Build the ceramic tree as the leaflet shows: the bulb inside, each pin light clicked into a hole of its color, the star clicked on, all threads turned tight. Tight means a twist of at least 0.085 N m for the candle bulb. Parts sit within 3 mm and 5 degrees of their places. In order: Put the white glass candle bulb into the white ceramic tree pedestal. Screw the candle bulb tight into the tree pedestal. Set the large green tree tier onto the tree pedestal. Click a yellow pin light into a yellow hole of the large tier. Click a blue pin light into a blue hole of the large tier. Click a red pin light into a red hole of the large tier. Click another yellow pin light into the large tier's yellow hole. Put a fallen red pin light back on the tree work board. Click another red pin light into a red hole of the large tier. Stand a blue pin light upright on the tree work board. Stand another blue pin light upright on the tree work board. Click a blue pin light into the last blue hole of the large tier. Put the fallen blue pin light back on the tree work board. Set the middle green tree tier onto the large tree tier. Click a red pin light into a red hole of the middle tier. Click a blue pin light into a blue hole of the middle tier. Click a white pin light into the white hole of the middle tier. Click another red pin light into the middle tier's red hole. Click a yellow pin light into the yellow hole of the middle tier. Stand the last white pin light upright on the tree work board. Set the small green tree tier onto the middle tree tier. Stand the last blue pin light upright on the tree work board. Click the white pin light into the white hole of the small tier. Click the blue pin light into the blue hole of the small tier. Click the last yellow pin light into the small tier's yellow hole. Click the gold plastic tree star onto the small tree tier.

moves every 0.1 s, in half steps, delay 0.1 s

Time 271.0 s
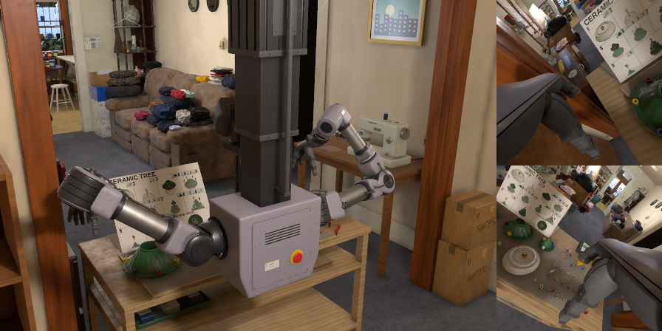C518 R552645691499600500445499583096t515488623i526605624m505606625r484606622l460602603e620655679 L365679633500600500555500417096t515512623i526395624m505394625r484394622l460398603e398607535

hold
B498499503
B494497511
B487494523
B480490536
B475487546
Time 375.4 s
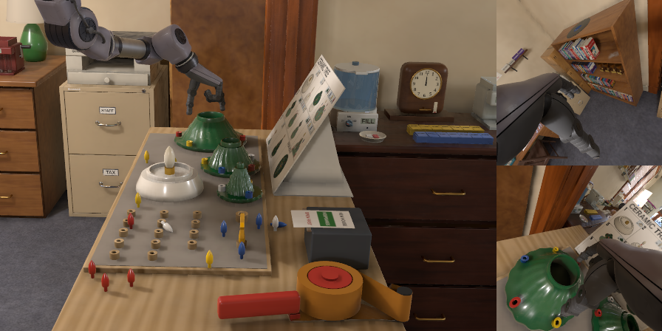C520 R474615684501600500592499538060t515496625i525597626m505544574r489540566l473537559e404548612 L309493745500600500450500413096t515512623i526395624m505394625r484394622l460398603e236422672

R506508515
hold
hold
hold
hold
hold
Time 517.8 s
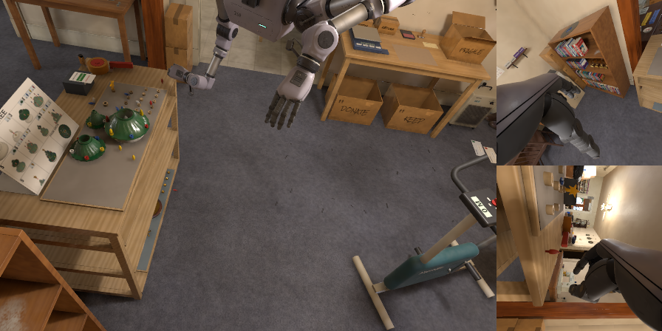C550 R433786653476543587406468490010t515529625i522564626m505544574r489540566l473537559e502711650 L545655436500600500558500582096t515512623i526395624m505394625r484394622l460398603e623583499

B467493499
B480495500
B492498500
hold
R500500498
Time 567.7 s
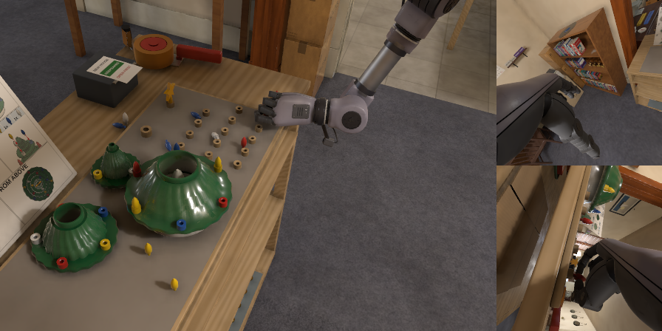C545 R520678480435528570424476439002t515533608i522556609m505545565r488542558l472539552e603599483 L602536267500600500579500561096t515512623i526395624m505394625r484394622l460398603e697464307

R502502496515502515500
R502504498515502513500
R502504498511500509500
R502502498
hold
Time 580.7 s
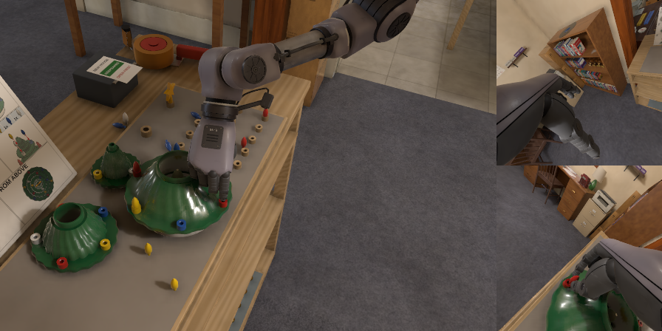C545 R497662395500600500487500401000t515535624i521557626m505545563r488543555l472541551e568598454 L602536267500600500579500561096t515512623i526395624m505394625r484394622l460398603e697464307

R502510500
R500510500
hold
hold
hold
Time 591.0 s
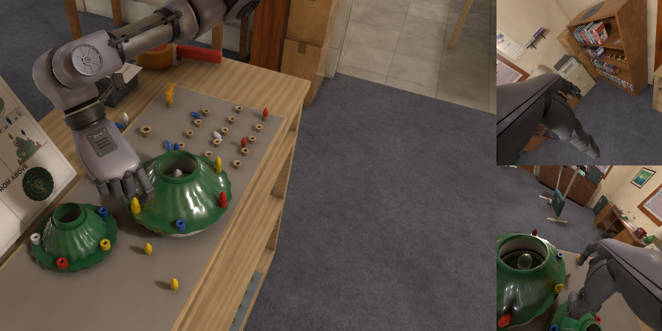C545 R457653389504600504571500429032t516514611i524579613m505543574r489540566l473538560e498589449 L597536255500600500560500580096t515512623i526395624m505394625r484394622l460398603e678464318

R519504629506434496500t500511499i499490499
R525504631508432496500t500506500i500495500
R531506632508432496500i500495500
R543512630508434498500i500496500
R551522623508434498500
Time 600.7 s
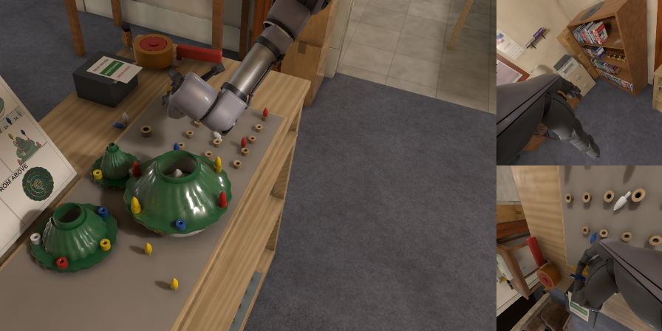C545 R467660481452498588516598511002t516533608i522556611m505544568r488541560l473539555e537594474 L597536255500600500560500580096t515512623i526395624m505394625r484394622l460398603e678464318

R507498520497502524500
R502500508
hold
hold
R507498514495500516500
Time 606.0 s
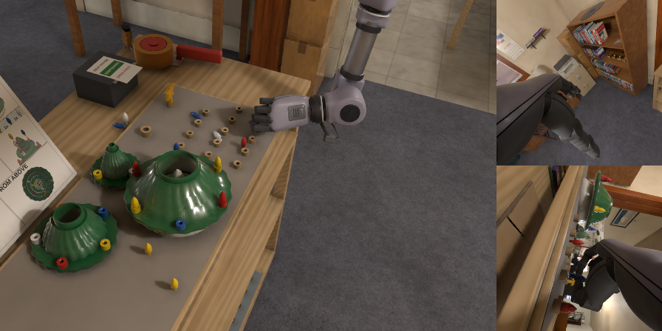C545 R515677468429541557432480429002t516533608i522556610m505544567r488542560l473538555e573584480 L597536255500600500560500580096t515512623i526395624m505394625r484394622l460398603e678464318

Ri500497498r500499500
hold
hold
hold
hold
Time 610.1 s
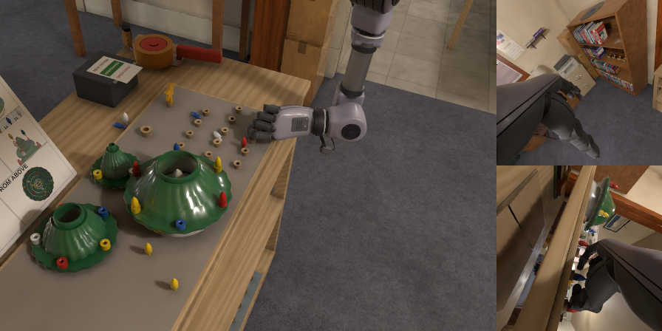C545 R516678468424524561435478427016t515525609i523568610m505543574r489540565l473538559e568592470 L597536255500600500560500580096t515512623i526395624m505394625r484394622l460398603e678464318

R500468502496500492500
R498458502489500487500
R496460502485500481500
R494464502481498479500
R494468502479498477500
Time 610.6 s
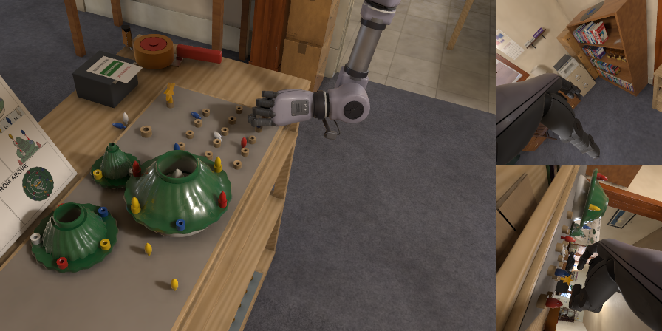C545 R515669468429540558432480430016t515525609i523568610m505544574r489540566l473538559e577579485 L597536255500600500560500580096t515512623i526395624m505394625r484394622l460398603e678464318

R496470504481498477500
R498480502487500485500
hold
R500500498
R500500500500498500500
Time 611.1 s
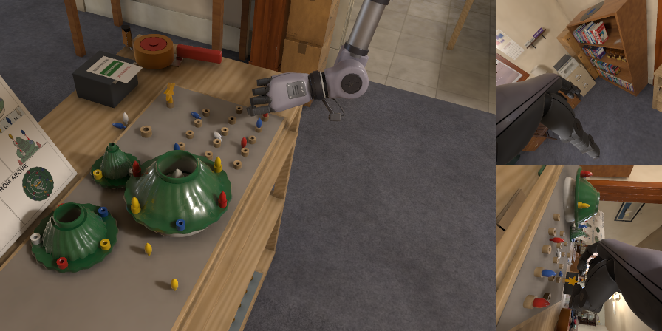C545 R515666468434553553429481432016t515525609i523568610m505544574r489540566l473538560e579572492 L597536255500600500560500580096t515512623i526395624m505394625r484394622l460398603e678464318

hold
R500500500
hold
Rt500498503i500504505
Rt499489512i501515514
Rt499474515i502528515
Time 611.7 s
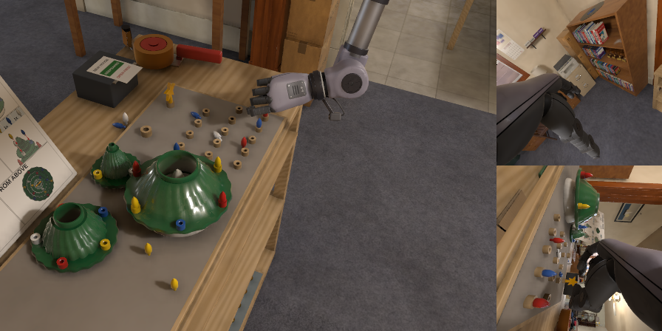C545 R515666468434553553430481431022t515522613i523573617m505544574r489540566l473538560e579571492 L597536255500600500560500580096t515512623i526395624m505394625r484394622l460398603e678464318

Rt500469511i502528509
Rt501475504i502521501
hold
Rt500494499
hold
hold
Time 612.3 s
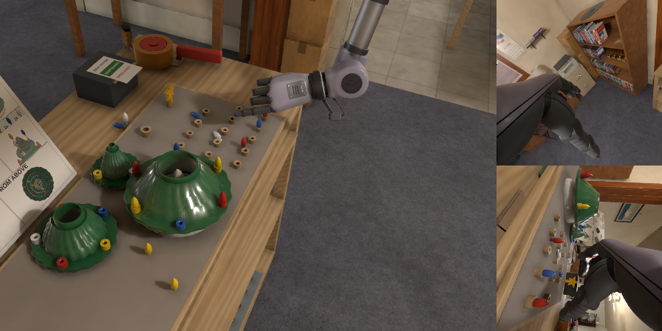C545 R515666468434553553430481431070t515489623i526605625m505544574r489540566l473538560e579571492 L597536255500600500560500580096t515512623i526395624m505394625r484394622l460398603e678464318

R492484508504502500500t500506501i500499500
R483470521510506499500t500510501i499495501
R464470544524512495500t500513501i499492501
R449480563537516490500t500512500i499490500
R442486577547518483500t500511500i499490500
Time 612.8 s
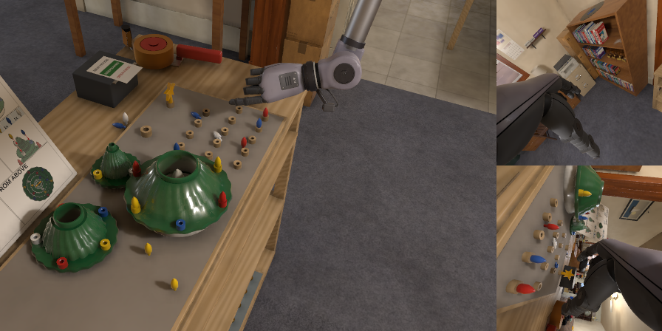C545 R508660477440546565424495435054t515501624i525596626m505544574r489540566l473538560e577568496 L597536255500600500560500580096t515512623i526395624m505394625r484394622l460398603e678464318

R444490581553520475500t500511500i499490500
R450494579552518467500t500511500i499490500
R460496570548514461500t500512500i499489500
R468500566543510454500t500511500i499489500
R473504556539506448500t500509500i499489500
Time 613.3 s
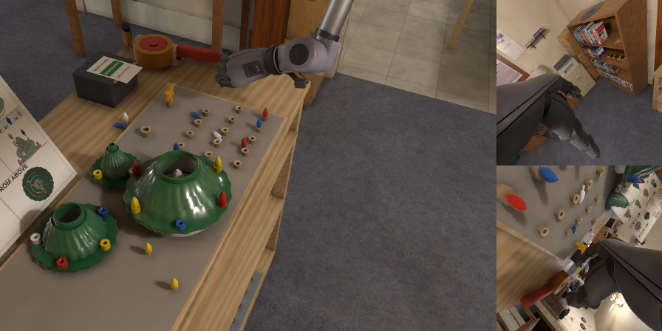C545 R498658496459528587422538451031t515516624i524581626m505544574r489540566l473538560e569568500 L597536255500600500560500580096t515512623i526395624m505394625r484394622l460398603e678464318

R482508545533502444500t500507500i499489500
R486510535527496442500t500503500
R491512525521492441500t500508498i499489497m500500499r500500499l500500499
R497514516515488439500t500498500i500499500m500500501r500500501l500500501
R502516506509484439500t500501500i500499500l500500501
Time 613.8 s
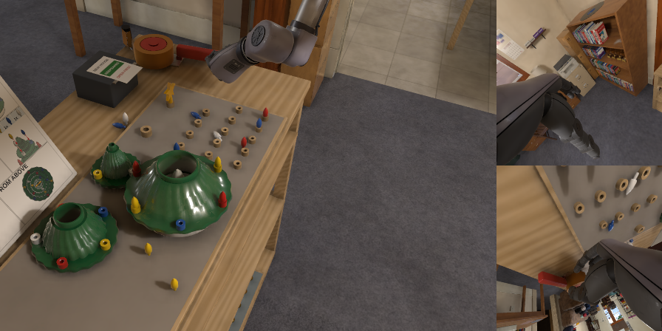C545 R495660506469523592455582464013t515527624i522565624m505544574r489540565l473538559e558567504 L597536255500600500560500580096t515512623i526395624m505394625r484394622l460398603e678464318

R504518500505482440500t501506499i500495499m500500501r500499500l500500499
R506518494501478442500t502525492i498477491m500500497r500500497l500500497
R507518488497476444500t500500501i500500501m500500499r500500499l500500499
R511518481491472442500t500505499i500496499m500500499
R515518475487470443500t499487504i501513505m500500502r500500502l500500502
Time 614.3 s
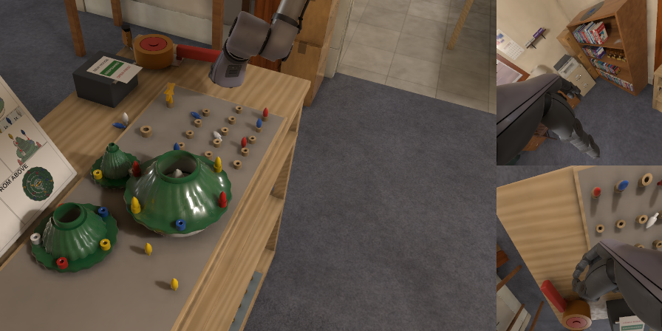C545 R496666504467538586510592463000t516537622i521556623m505543573r489540565l473537558e548566507 L597536255500600500560500580096t515512623i526395624m505394625r484394622l460398603e678464318

R516514471485470447500
R518512467481468449500m500500501
R518510461477468451500
R522508459473466453500i500501500
R525506453469466456500
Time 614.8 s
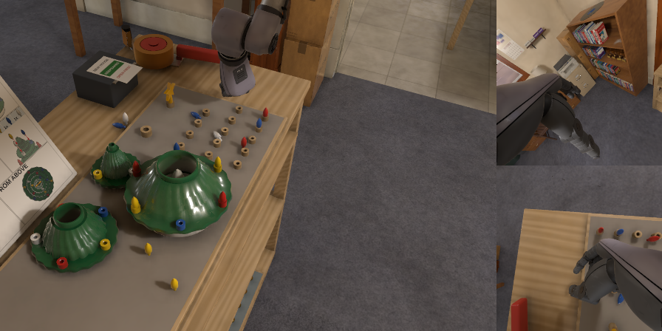C545 R502670494468569565564566461013t515527624i522566626m505543574r489540566l473538560e537563509 L597536255500600500560500580096t515512623i526395624m505394625r484394622l460398603e678464318

R529504452467466456500
R531500448466466458500
R533496442464464460500
R535490442462466464500
R537486442458468466500
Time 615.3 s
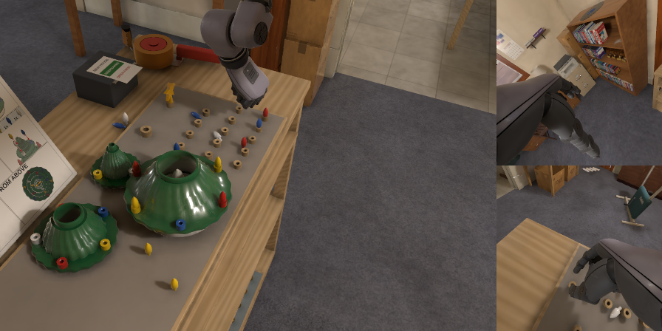C545 R511671478482593531592527472013t515527624i522566626m505543574r489540566l473538560e530561509 L597536255500600500560500580096t515512623i526395624m505394625r484394622l460398603e678464318

R537482442456468466500
R533484442458472470500
R522500457471480480500
R511518479485490489500
R506518492
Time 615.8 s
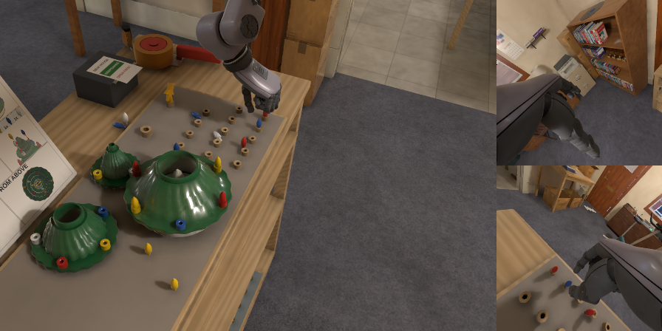C545 R519670465499600501599501489013t515527624i522566626m505543574r489540566l473538560e526562507 L597536255500600500560500580096t515512623i526395624m505394625r484394622l460398603e678464318

hold
hold
hold
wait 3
R500516500
R498532500
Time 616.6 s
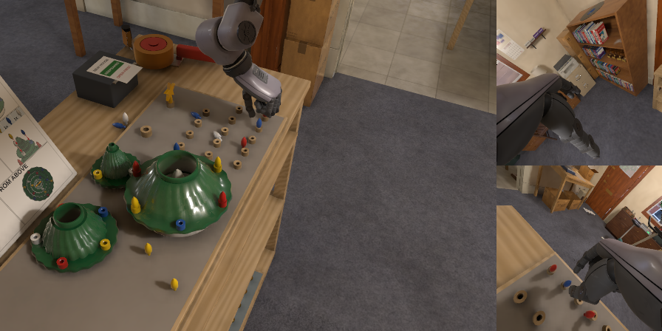C545 R519671465500600500599500489013t515527624i522566626m505543574r489540566l473538560e528564506 L597536255500600500560500580096t515512623i526395624m505394625r484394622l460398603e678464318

R500536496
R500526498
R500516500
hold
hold
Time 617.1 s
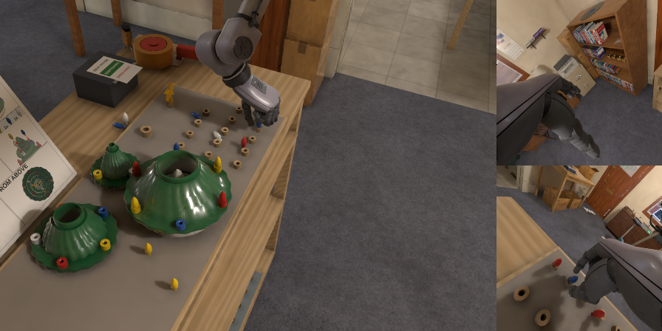C545 R518678465500600500599500489013t515527624i522566626m505543574r489540566l473538560e532571502 L597536255500600500560500580096t515512623i526395624m505394625r484394622l460398603e678464318

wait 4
R500500502
R498500504
hold
hold
hold
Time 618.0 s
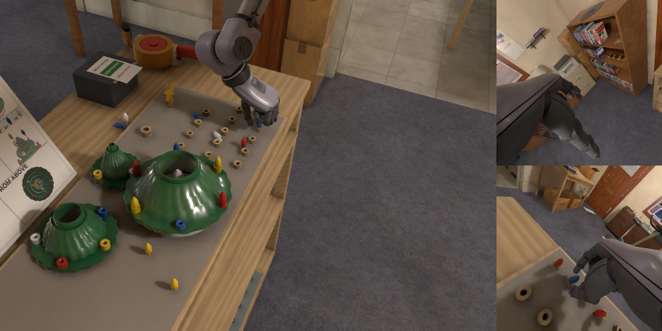C545 R518678465500600500599500489013t515527624i522566626m505543574r489540566l473538560e531570503 L597536255500600500560500580096t515512623i526395624m505394625r484394622l460398603e678464318

Rt500502500i500498500
Rt500505500i500495500
Rt500505500i500495500
Rt500505500i500494500
Rt500504500i500494500
Rt500504500i500494500
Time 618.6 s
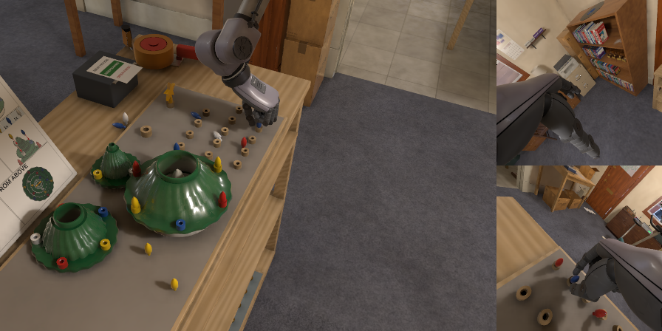C545 R518678465500600500599500489005t515532624i522560626m505543574r489540566l473538560e531570503 L597536255500600500560500580096t515512623i526395624m505394625r484394622l460398603e678464318

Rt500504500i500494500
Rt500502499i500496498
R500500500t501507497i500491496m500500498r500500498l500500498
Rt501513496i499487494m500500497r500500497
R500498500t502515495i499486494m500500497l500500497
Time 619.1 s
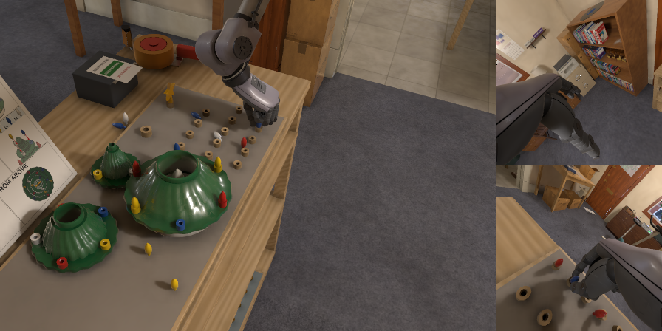C545 R518678465500600500599500489001t515534624i521556625m505544573r489540565l473538559e531570503 L597536255500600500560500580096t515512623i526395624m505394625r484394622l460398603e678464318

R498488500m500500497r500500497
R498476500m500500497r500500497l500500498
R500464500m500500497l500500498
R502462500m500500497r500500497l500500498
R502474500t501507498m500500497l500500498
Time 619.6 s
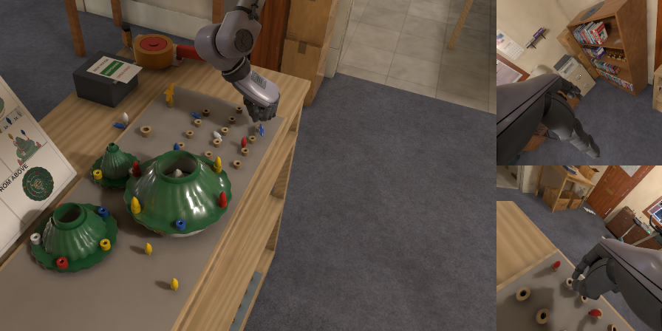C545 R518673465500600500599500489000t515541622i521550623m505544569r489540561l473538556e528566505 L597536255500600500560500580096t515512623i526395624m505394625r484394622l460398603e678464318

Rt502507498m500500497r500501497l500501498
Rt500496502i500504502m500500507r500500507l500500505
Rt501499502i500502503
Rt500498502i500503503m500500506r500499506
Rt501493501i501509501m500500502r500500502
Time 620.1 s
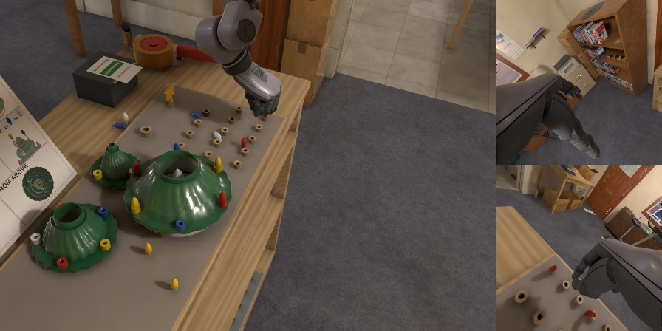C545 R518670465500600500599500489000t515539624i521552625m505543572r489540564l473537558e526562507 L597536255500600500560500580096t515512623i526395624m505394625r484394622l460398603e678464318

Rt500490500i501511499m500500501
Rt500489500i501512500
Ri501508500
hold
hold
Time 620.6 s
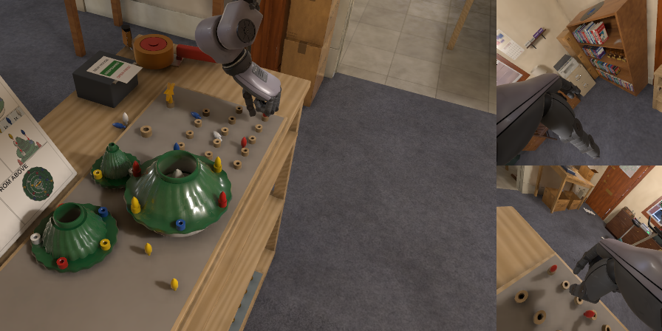C545 R518670465500600500599500489011t515528624i522565626m505543574r489540566l473538559e526562507 L597536255500600500560500580096t515512623i526395624m505394625r484394622l460398603e678464318

hold
hold
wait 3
R486484505500494500500t501504500i500497500
R466472510500486500500t500507500i499495500
R435482518500474500500i499494500
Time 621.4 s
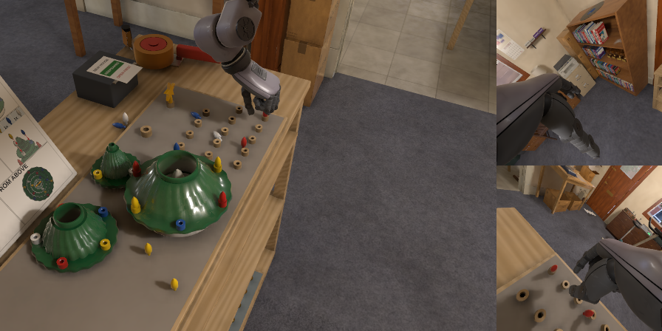C545 R517668466500600500600500491011t515529625i522565626m505543574r489540566l473538559e524561508 L597536255500600500560500580096t515512623i526395624m505394625r484394622l460398603e678464318

R415502521500464500500t500505500i500494500
R399514526500456500500t501503499i500496499
R390518530500450500500t501508498i499492497m500500498r500500498l500500499
R395518528500454500500t500501500i500498500m500501500r500501500l500500501
R411516521500460502500t500504499i500495499m500500499r500500499l500500499
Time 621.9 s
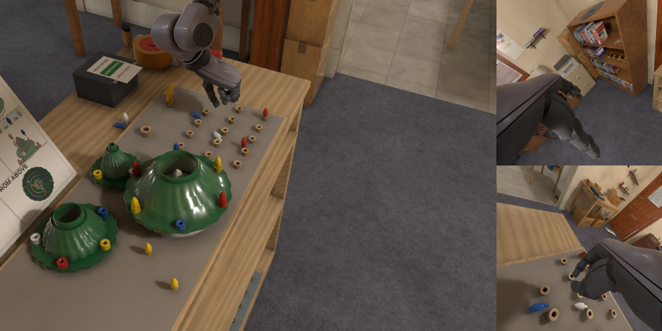C545 R490670473500600499595500531000t516538623i521555624m505544573r489540565l473538559e512567499 L597536255500600500560500580096t515512623i526395624m505394625r484394622l460398603e678464318

R435518516502470502500t500507497i499492497m500500497r500500497l500500497
R456518508502480502500t499498501i500502501m500500501r500500501l500500499
R480512503502490502500l500500501
Rt500495502
hold
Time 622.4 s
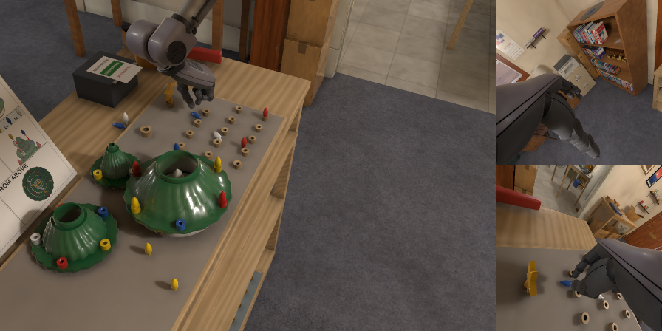C545 R480673475500600500589500546000t514537624i521556626m505544574r489540566l473538559e511574493 L597536255500600500560500580096t515512623i526395624m505394625r484394622l460398603e678464318

R500500500500500500500i500501500
hold
hold
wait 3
R500510500
R500520500500498500500
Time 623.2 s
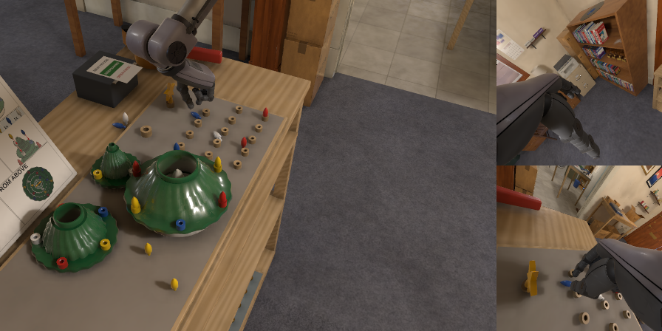C545 R479674475500600500589500546000t515536625i521558626m505544574r489540566l473538559e512574492 L596536255500600500560500580096t515512623i526395624m505394625r484394622l460398603e678464318

R502524500
R500522500
R500520500
R500516498
R500512500
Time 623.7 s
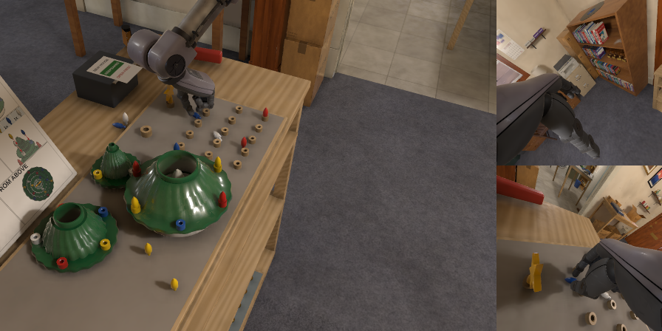C545 R480679475500600500589500547000t515536625i521558626m505544574r489540566l473538559e514579488 L597536255500600500560500580096t515512623i526395624m505394625r484394622l460398603e678464318

R498510500
R496506500
R492502498
R490500499
R488500499
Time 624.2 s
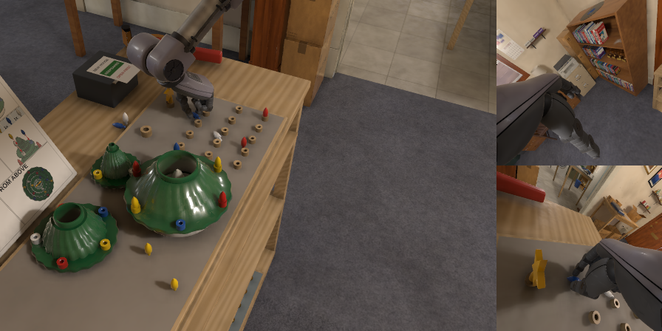C545 R478680475500600500589500547001t515535625i521559626m505544574r489540566l473538559e514581486 L597536255500600500560500580096t515512623i526395624m505394625r484394622l460398603e678464318

R490502501
R492502500500502500500i500498499
R496500500
R498500500
hold
